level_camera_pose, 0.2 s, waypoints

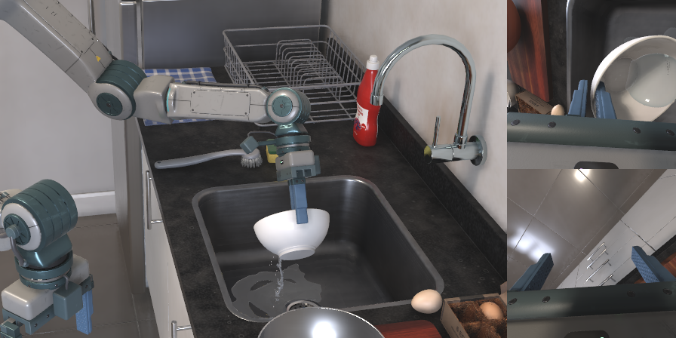R -236 762 850, 0 100 0, 52 0 85, 110. L 119 856 1332, 13 83 -54, -19 55 81, 11. Camera 1847, 2 49 87, 100 -4 0
R441691462500600500552500585110 L530714583513583446481555581011

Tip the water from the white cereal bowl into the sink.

L529712584514580441481561577000
